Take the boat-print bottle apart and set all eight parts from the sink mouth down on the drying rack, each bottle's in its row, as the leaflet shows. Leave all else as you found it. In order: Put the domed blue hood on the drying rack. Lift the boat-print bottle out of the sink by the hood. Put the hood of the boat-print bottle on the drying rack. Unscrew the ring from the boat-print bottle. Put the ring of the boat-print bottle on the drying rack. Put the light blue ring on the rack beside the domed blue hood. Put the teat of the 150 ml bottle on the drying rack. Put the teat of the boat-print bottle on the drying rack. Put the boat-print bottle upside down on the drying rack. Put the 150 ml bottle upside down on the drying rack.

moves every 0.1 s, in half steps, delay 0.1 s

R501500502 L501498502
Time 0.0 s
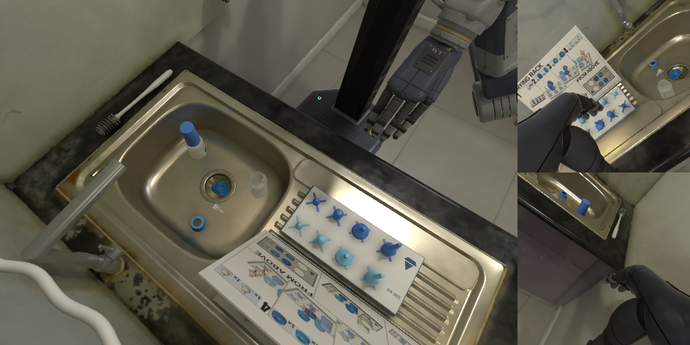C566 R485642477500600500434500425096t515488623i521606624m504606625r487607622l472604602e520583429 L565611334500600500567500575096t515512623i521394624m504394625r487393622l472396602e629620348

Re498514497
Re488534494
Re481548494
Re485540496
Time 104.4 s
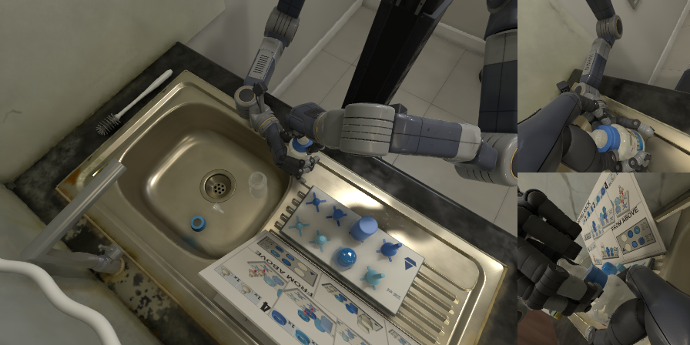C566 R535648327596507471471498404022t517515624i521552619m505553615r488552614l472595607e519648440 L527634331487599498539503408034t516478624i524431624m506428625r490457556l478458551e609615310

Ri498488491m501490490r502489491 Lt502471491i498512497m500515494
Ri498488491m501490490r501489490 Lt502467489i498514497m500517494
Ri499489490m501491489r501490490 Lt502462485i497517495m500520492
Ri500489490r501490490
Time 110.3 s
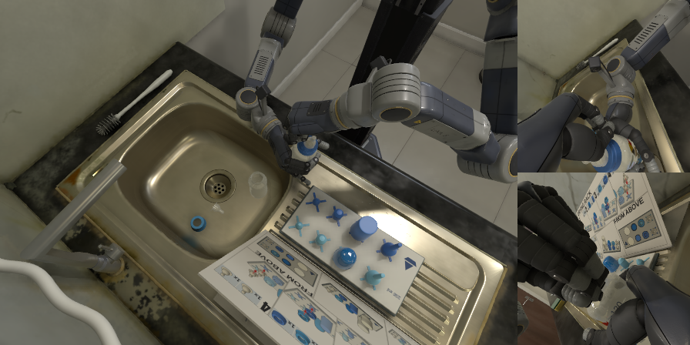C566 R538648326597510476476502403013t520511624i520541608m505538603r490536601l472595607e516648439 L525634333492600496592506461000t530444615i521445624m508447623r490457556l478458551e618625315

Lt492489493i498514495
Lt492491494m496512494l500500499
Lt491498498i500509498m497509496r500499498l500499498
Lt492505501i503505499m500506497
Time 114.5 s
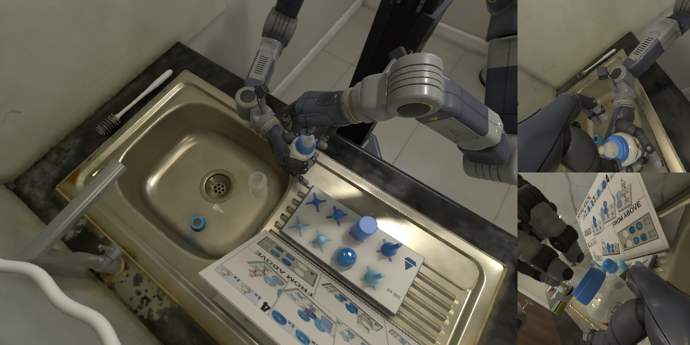C566 R537648326596509474474501403013t519511624i520541608m505537602r490535600l472595607e517648439 L528625332490599498589508454057t515489625i524418625m506418625r490460566l479461559e617621313

L503506492504528507500t500499500i500501500m500501500
L502506493504528507500i500499500e501498499
L502506490505526506500m500499500
L502506490505526506500i500499500
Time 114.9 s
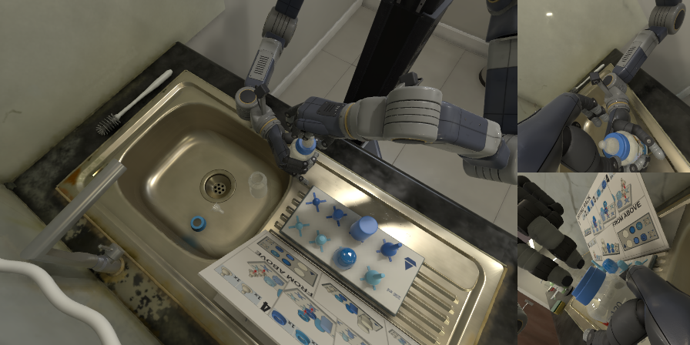C566 R537648326596509474474501403013t519511624i520541608m505537602r490535600l472595607e517648439 L528627331485599505576514437052t515487625i524420625m506420625r490460566l479461559e617622313

L501506492505528506500
L501506492504526504500
L500510497503516503500
L498516504
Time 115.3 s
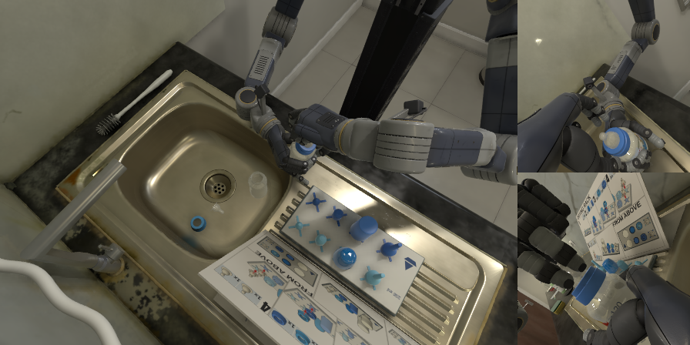C566 R537648326596509474474501403013t519511624i520541608m505537602r490535600l472595607e517648439 L528628328483598512562520424054t515487625i524419625m506419625r490460566l479461559e615621313

L498520507
L498520504
L497520503
L498518504
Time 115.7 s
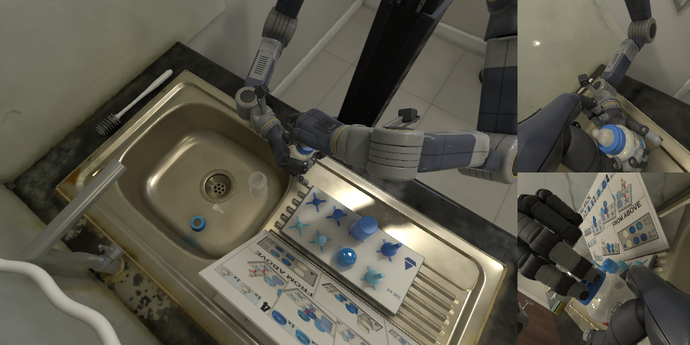C566 R537648326596509474474501403013t519511624i520541608m505537602r490535600l472595607e517648439 L528633329482598513560521423054t515487625i524419625m506419625r490460566l479461559e615623314

R500500503 L498510504
hold
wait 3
Lt500495500i500505500m500505500
hold
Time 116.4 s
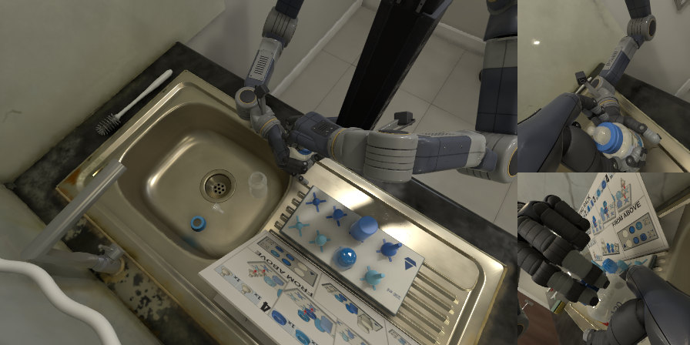C566 R536648327596509474474501403013t519511624i520541608m505537602r490535600l472595607e517648439 L527635329482598513560521423054t515487625i524419625m506419625r490460566l479461559e616624315

Li500505500m500505500
Lt500496500i500505500m500505500
Lt500496500i500505500m500505500
Lt500496500i500505500m500504500
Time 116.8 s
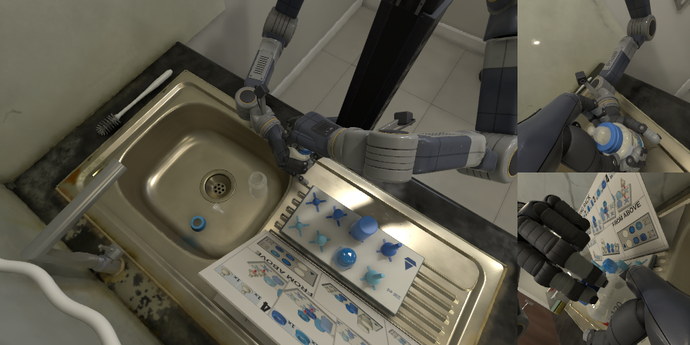C566 R536648327596509474474501403013t519511624i520541608m505537602r490535600l472595607e517648439 L527635329482598513560521423043t515482625i524425626m506425625r490460566l479461559e616624315

Lt500499500i500501500m500500501
Lt501484496i499507498m500506498r500499499l500500499
Lt503470491i498514496m499513495r500500497l500500497
Lt504461485i498520494m499518492
Lt504462486r500500497l501500497
Lt504462486i497521494m500519493r500500497
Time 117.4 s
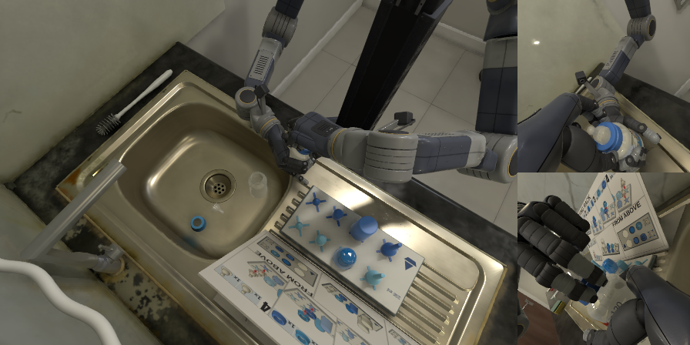C566 R536648327596509474474501403013t519511624i520541608m505537602r490535600l472595607e517648439 L527635329482598513560521423036t515479624i524427625m505428625r490460563l479461557e616624315

Lt504465488i497520495m500517495r500500497l501499498
Lt504473492i498516496m500513496r500500497l500500498
Ll500500498
Lr500499497l500500498
Ll500499498
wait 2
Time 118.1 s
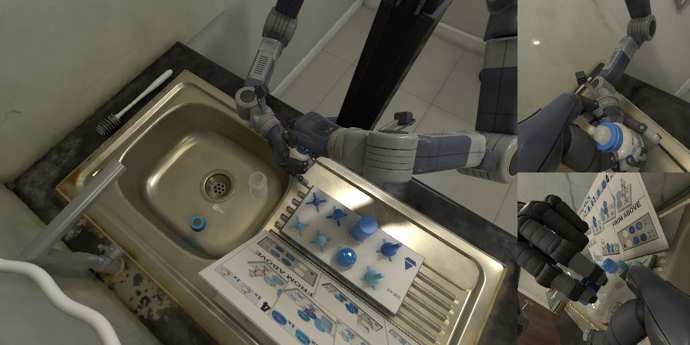C566 R536648327596509474474500403013t519511624i520541608m505537602r490535600l472595607e517648439 L527635329482598513560521423036t514479624i525428625m505429625r490459557l479460552e615624315

Lr499499499l500499499
hold
hold
Lt501484500i497507501m498508502r500499500
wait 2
Lt501483499
